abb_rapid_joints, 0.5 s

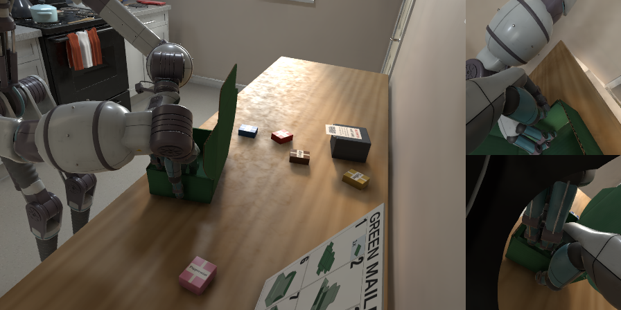R joints 58 27 -34 71 78 -93 -78, 738 -179 889, 1 0 -100, -19 98 0, 20, tips 21 38 153, 30 78 154, 6 78 155. L joints 60 18 -58 97 51 -54 -26, 684 -177 953, 34 -15 -93, -14 97 -21, 0, tips 20 -58 151, 31 -67 155, 6 -63 154. Torso joints 537. Base. Camera 1086 -780 1416, -29 80 -52, 92 38 7
T_ROB_R: MoveAbsJ [58.4,26.7,-33.5,71.0,78.2,-93.2,-77.6], vmax, fine, tool0;
T_ROB_R: g_MoveTo 20.1;
T_ROB_R: Set_thumb [21.1,37.5,153.0];
T_ROB_R: Set_index [29.9,78.0,154.3];
T_ROB_R: Set_middle [5.9,78.1,154.9];
T_ROB_L: MoveAbsJ [59.7,18.4,-57.7,97.2,51.4,-53.9,-26.2], vmax, fine, tool0;
T_ROB_L: g_MoveTo 0.0;
T_ROB_L: Set_thumb [19.8,-58.0,151.2];
T_ROB_L: Set_index [30.5,-67.0,154.7];
T_ROB_L: Set_middle [5.6,-62.9,153.8];
Set_torso [537.0];
Set_base [0.0,0.0,0.0];

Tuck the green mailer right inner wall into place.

T_ROB_R: Set_thumb [21.2,36.9,152.9];
T_ROB_R: Set_index [29.8,78.1,154.3];
T_ROB_R: Set_middle [5.9,78.2,154.8];
T_ROB_L: MoveAbsJ [60.4,18.6,-57.7,98.0,51.4,-55.3,-25.6], vmax, fine, tool0;
T_ROB_L: Set_thumb [24.0,-74.0,144.3];
T_ROB_L: Set_index [29.0,-53.0,148.8];
T_ROB_L: Set_middle [6.4,-56.1,150.1];
Set_base [-0.2,0.0,0.0];
